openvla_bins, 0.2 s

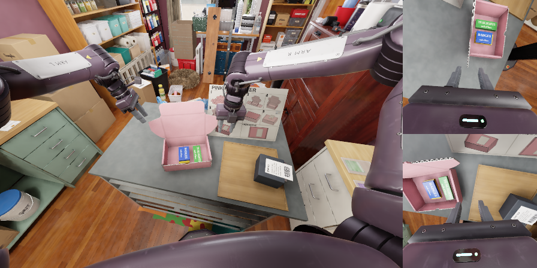R 108 -21 602, -7 69 72, 100 2 8, 40. L -266 -78 619, 37 64 67, 13 68 -72, 40. Base. Head -9 49. Camera 646, 0 -66 -75

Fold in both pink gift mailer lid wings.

134 110 129 133 72 67 92 128 128 128 128 128 128 93 128 128 128 128 128
